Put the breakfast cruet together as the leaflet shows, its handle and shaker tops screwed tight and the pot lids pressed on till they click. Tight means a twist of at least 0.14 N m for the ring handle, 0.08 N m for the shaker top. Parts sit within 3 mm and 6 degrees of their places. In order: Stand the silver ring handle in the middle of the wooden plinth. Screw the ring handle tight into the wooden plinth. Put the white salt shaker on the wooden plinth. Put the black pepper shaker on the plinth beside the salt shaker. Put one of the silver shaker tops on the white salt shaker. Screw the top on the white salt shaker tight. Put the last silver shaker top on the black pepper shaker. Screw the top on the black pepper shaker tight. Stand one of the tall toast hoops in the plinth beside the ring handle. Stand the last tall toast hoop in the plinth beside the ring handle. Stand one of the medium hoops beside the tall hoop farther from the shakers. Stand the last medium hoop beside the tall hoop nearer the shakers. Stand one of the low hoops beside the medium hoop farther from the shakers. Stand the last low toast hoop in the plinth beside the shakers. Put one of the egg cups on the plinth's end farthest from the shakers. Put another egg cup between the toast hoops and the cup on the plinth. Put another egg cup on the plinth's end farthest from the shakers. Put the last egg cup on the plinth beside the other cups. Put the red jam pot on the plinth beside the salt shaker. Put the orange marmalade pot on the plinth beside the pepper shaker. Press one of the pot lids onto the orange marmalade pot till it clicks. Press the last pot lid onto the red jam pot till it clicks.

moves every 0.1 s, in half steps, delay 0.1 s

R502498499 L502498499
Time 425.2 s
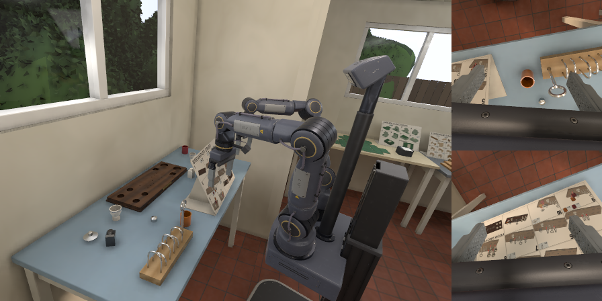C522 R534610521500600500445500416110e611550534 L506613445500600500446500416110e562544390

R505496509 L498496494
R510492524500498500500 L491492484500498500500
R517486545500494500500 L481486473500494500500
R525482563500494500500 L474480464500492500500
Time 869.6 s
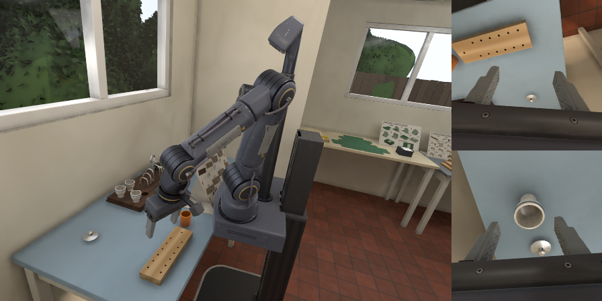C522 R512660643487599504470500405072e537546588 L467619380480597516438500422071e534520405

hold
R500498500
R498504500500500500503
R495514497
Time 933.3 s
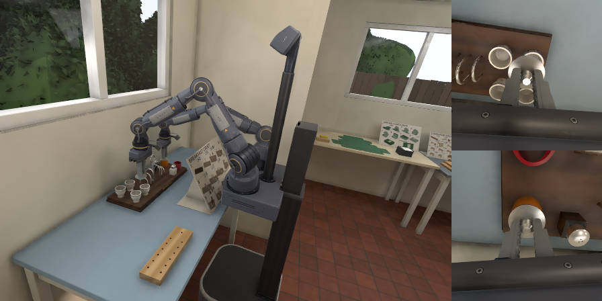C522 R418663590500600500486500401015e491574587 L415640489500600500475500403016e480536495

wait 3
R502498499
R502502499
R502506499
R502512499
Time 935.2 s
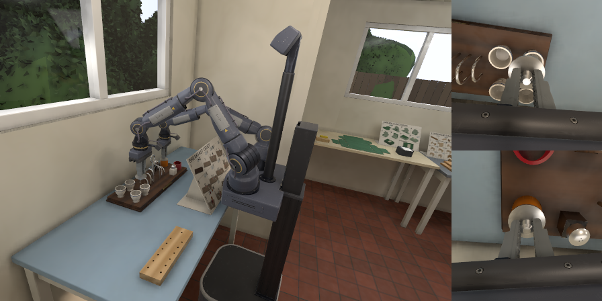C522 R418663590499600500486500401015e491574587 L415640489500600500475500403016e480537495

R505498502
R504496500
hold
R504494498
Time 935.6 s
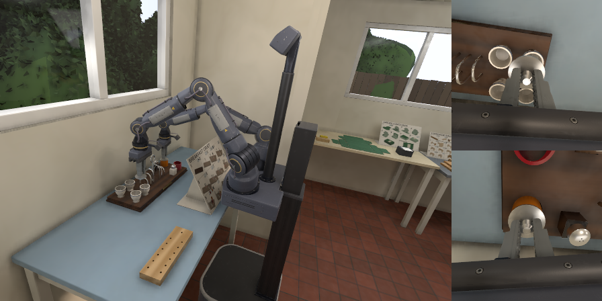C522 R418663590500600500486500401015e491574587 L415640489500600500475500403016e480536495

hold
hold
R503498501
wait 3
R503500501
R503502501
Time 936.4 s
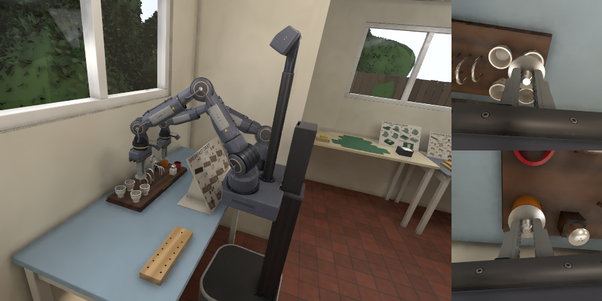C522 R418662590500600500486500401015e491573587 L415640489500600500475500403016e480536495

R502504499
hold
R502502499
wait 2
R503498501
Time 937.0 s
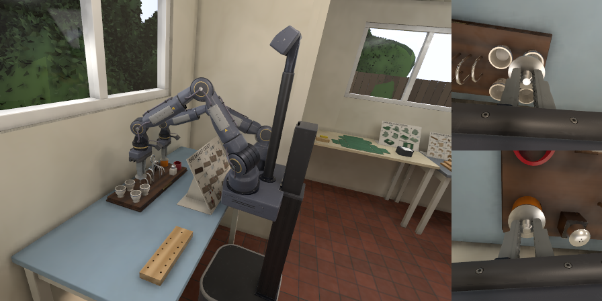C522 R418663590500600500486500401015e491574587 L415640489500600500475500403016e480536495

hold
hold
hold
R502498499500500500524
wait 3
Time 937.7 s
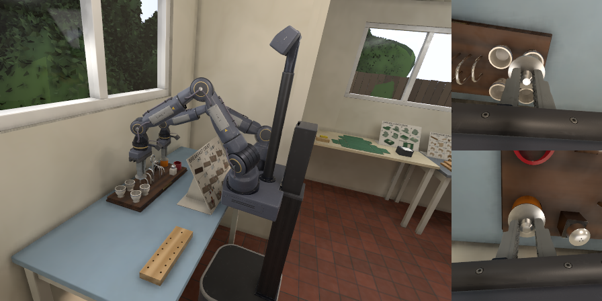C522 R418663590500600500486500401027e491574587 L415640489500600500475500403016e480536495

hold
hold
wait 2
R504486500 L509498518
R505470502 L515498537500502500500
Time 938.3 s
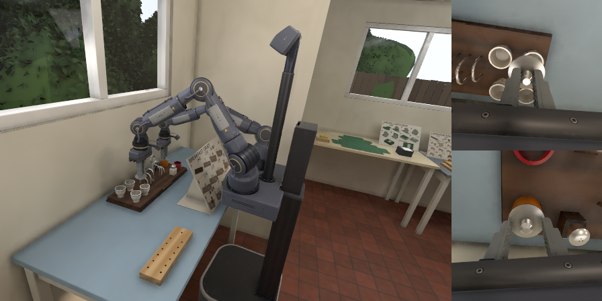C522 R418663590500600500486500401039e491574587 L415640490500600500475500403016e480536495

R506448504 L521500556500504500500
R511436506500500500505 L525504572500506500500
R523434519 L528504584500506500500
R538446534499502498500 L529500587500506500500
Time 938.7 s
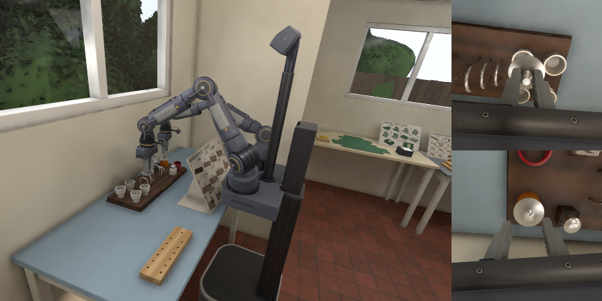C522 R419651591500600500486500401039e493568587 L420641503500600500472500404016e483535499

R550462549498504501500 L531498591500506500500
R558482556498504501503 L532496589500506500500e523504545
R560488562500506500500 L532494590500506500500
R557492561502506499503 L532492589500506500500
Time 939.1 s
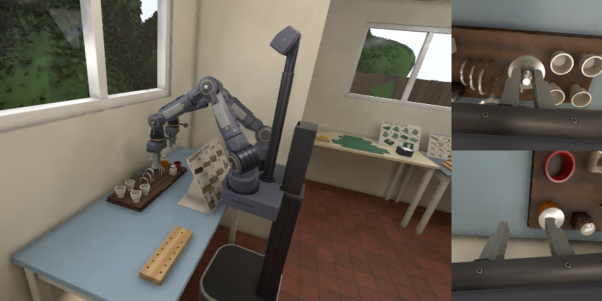C522 R430645602499600499484499401047e501556594 L426641523500600500467500405016e488536509

R557492561499506498500 L532494590502506499500
R560492562499506498503 L532498590502506499500
R562492561500504500500 L532500589500506500500e521518547
R562492561500504500503 L530502589500508500500
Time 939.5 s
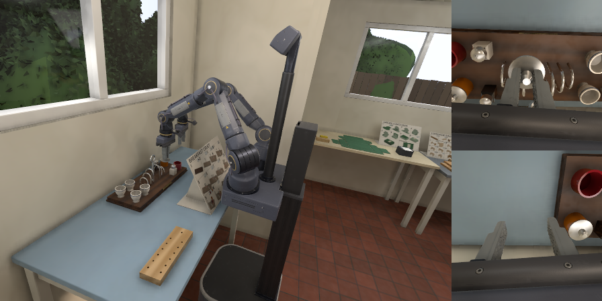C522 R442643616500600500479500402053e510549601 L433640543500600500463500407016e493537517

R562494561500506500500 L525508587501508502500
R562494561502506499503 L521516589503506501500
R559494560500504500500 L518522588502506499500
R557496561500506500503 L516528588500508500500
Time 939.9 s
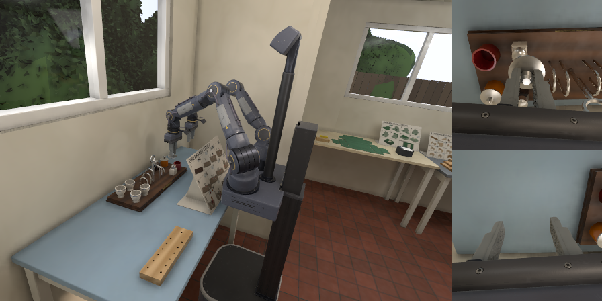C522 R456642629500600500476500403059e519544608 L438643563500600500458500409016e496543527

R557496561 L515532585500508500500
R554496558500506500503 L514536576503506501500
R547496552 L510546552
R540496544502504499500 L507554527e495546530
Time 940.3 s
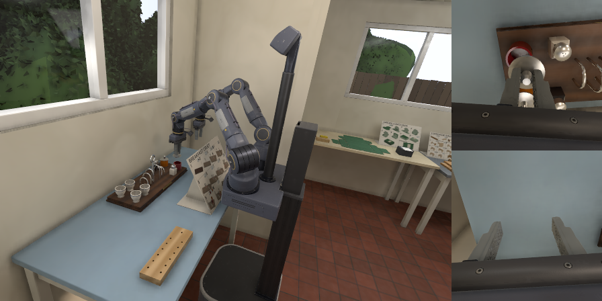C522 R467642643499600499471499404065e527541613 L441651581500600500454500411016e495553537

R529496529 L504546509
R520494518500502500500 L503532501
R512496508 L500516496500500500500
hold
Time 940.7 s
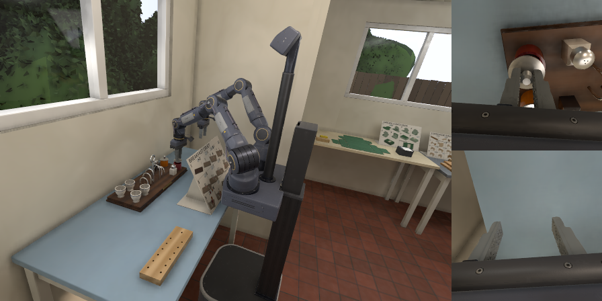C522 R473641650499600500470499405065e531541616 L441660583500600500454500411016e495560541

hold
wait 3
R500496496 L500498496
R500496494
hold
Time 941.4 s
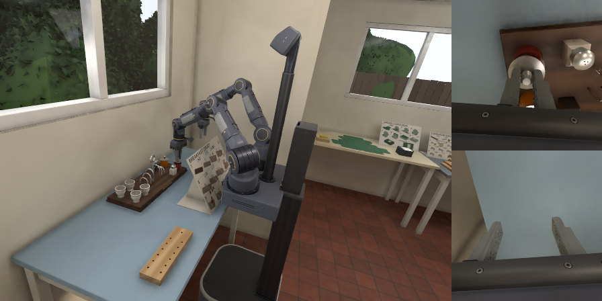C522 R473641650499600500470499405065e531541616 L441660583500600500454500411016e494560542

R501498497
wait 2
L500500496
L501502493
L501502493
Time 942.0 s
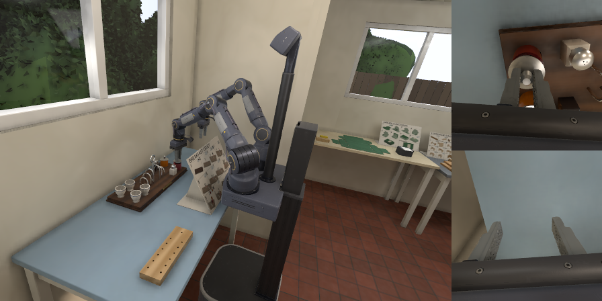C522 R473641649499600500470499405065e531541616 L441661582500600500454500411016e494560541

L500502496
L500504496
L501504497
L501504497
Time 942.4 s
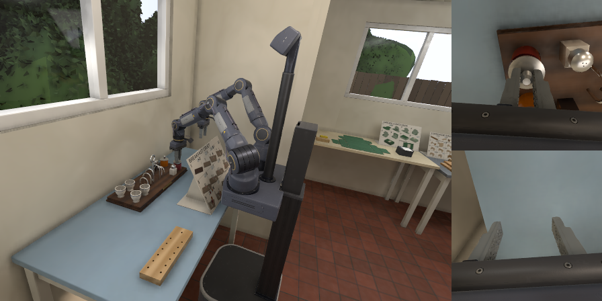C522 R473641649499600500470499405065e531541616 L441662582500600500454500411016e494561541

L501502497
L500504496
L500504496
L501504497
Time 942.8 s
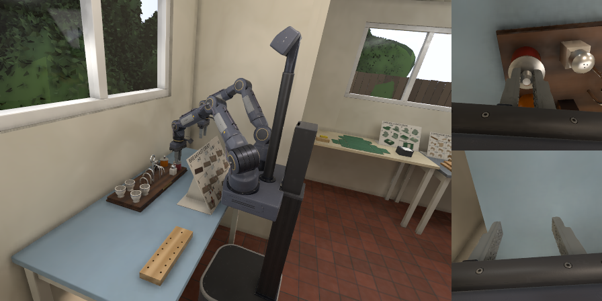C522 R473641649499600500470499405065e531541616 L441663582500600500454500411016e494561542

L501504497
L503506497
L501498497
hold
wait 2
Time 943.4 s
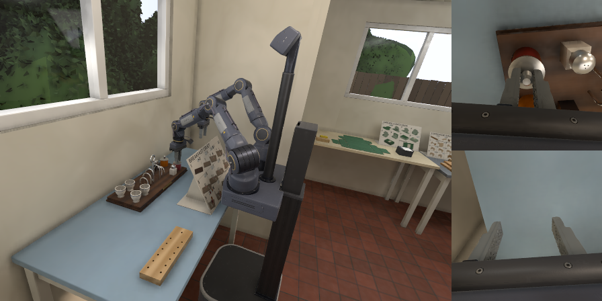C522 R473641649499600500470499405065e531541616 L441663582500600500454500411016e494561542

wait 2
L503496497
L503494497
L503492497
L501492497
hold
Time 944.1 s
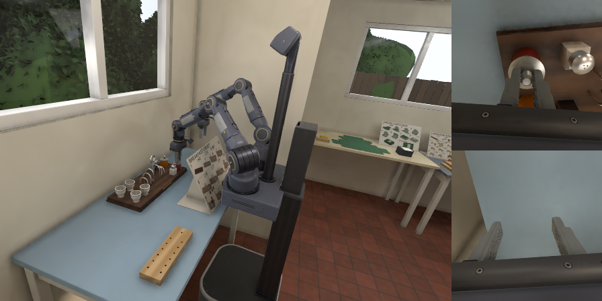C522 R473641649499600500470499405065e531541616 L441662582500600500454500411016e494561541

hold
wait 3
L501500497
L502504499
L502506499
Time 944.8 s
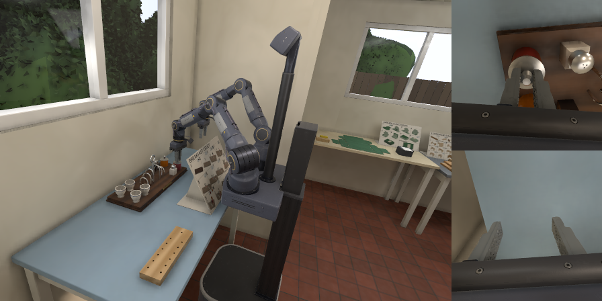C522 R473641649499600500470499405065e531541616 L441662582500600500454500411016e494561541

L501506497
L501506497
L501508497
L501512497
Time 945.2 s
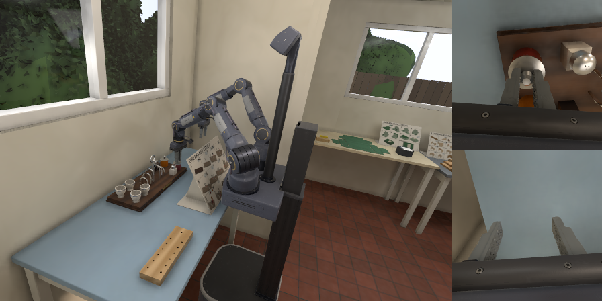C522 R473641649499600500470499405065e531541616 L441663582500600500454500411016e494561542

L501514497
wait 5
L501510497
L502508499
L501506497
L501504497500500500524
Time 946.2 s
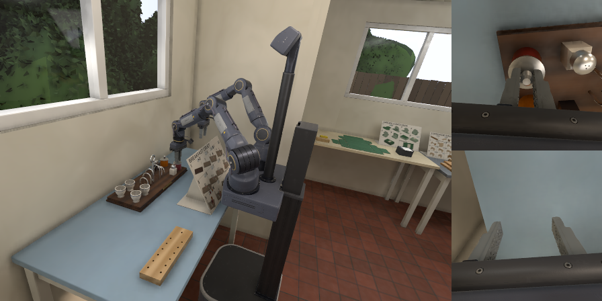C522 R473641649499600500470499405065e531541616 L441663582500600500454500411016e494562542

hold
hold
L501502497
hold
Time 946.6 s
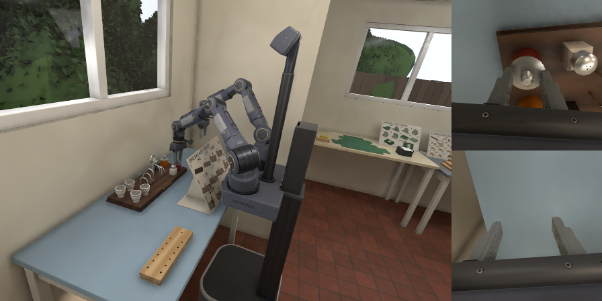C522 R473641649500600500470499405065e531541616 L441664582500600500454500411040e493562542

hold
hold
hold
L503478497
L505456496
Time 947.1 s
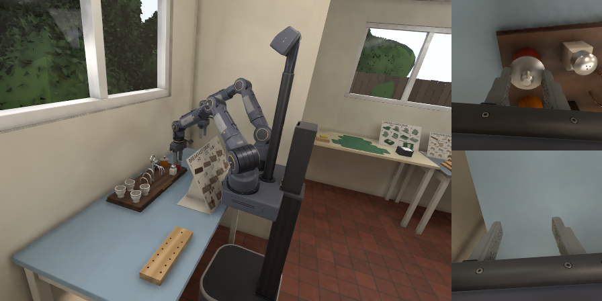C522 R473641649499600500470499405065e531541616 L441663582500600500454500411040e493562542

L505436491
L504424483500500500503
L501420459502498499500
L494426433502496499507
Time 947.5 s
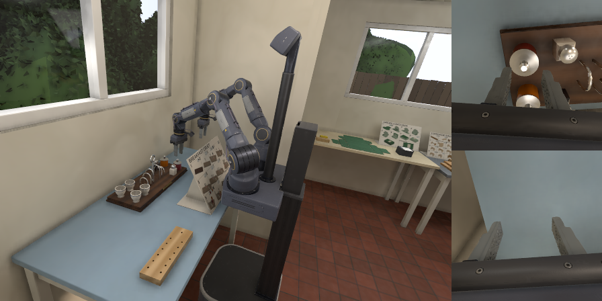C522 R473641649499600500470499405065e531541616 L442649580500600500454500411040e496554538

L491442415500494500500
L492456406498492501507e510452455
L489466403498494501500
L485472400500494500500
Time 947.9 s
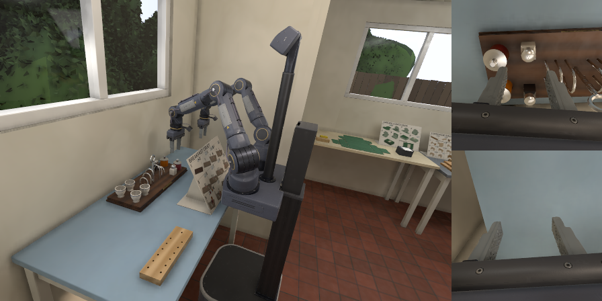C522 R473641649499600500470499405065e531541616 L440637561499600501458500409050e499541527

L479484401499494498500
L476492399499494498503
L475496400500494500500e486486460
L477496401500494500500
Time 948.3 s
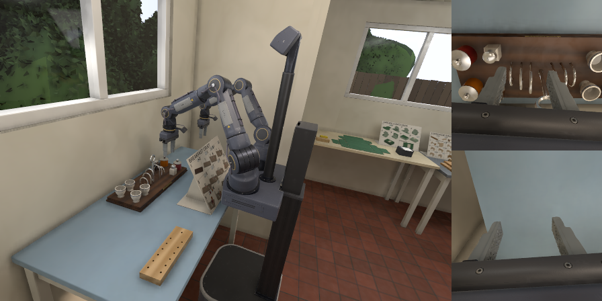C522 R473641649499600500470499405065e531541616 L435634540500600501462501407053e497534515

L478500399498494501500
L477502397498494501504
L476500398500496500500
L473498401500496500500
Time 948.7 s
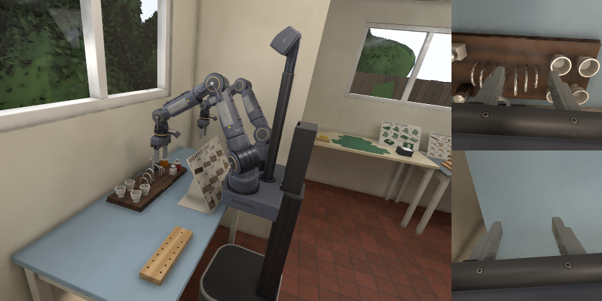C522 R473641649499600500470499405065e531541616 L429634518500600500466500406057e494531505

L472498404500494500500
L472498399500494500503e477504464
L477500401500494500500
L478502399498494501500
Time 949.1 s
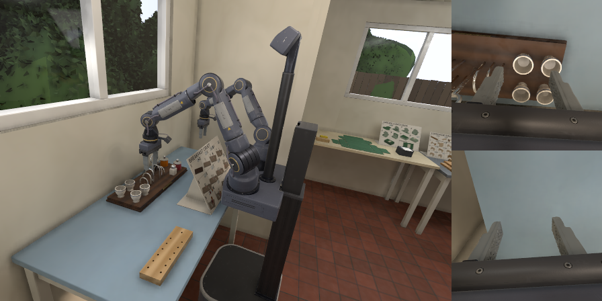C522 R473641649499600500470499405065e531541616 L423634496500600501470501405060e489531495

L481502400498494501500
L482500397500494500504
L479500401
L478502403501496502500
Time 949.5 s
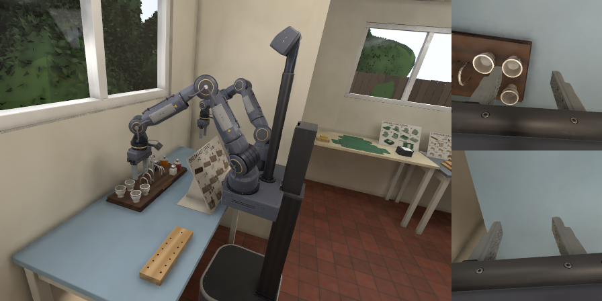C522 R473641649499600500470499405065e531541616 L418634474500600501474501403064e484532486

L481502411498494501500e472520473
L484498424
L488498449500498500500
L492498464501498502505
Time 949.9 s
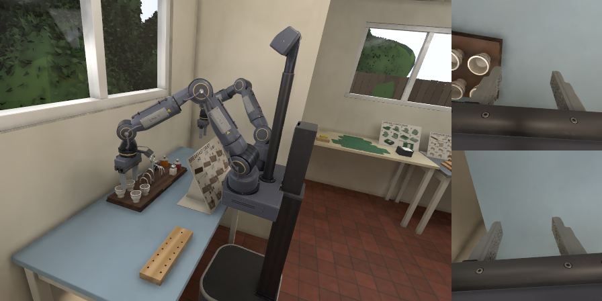C522 R473641649499600500470500405065e531541616 L414635456500600500477500403064e478536479

L496500484
hold
L502498499
L502498499500498500497
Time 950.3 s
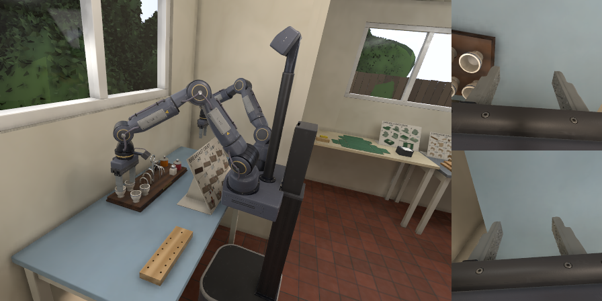C522 R473641649499600500470500405065e531541616 L413635453500600501478501403069e477537477

hold
hold
L504498498500500500507
hold
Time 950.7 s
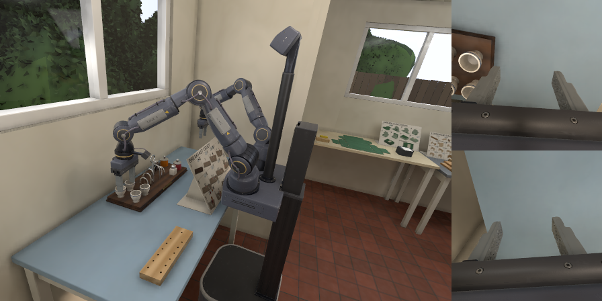C522 R473641649500600500470500405065e531541616 L413635453500600501478501402066e477537477

hold
L503500501
hold
L503498501
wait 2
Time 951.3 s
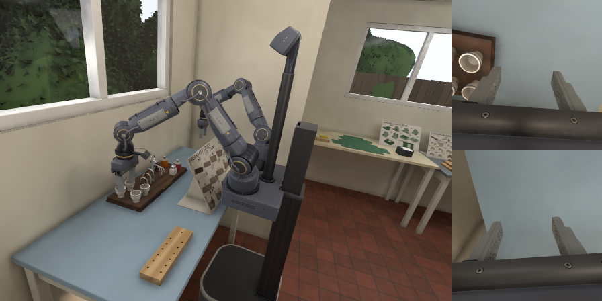C522 R473641649500600500470500405065e531541616 L413635453500600501478501402066e477537477

hold
hold
hold
hold
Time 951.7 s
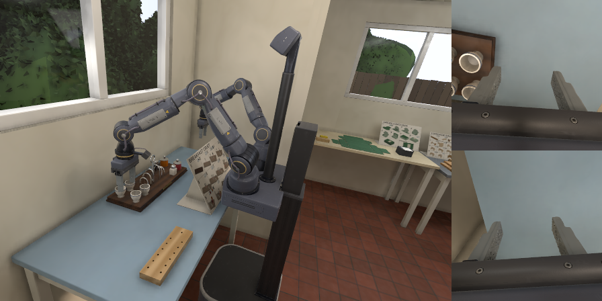C522 R473641649500600500470500405065e531541616 L413635453500600501478501402066e477537477

hold
hold
hold
hold
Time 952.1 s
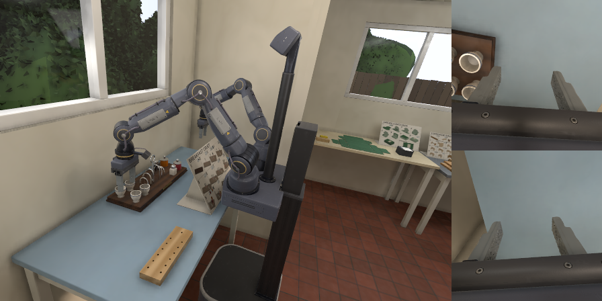C522 R473641649500600500470500405065e531541616 L413635453500600501478501402066e477537477

done
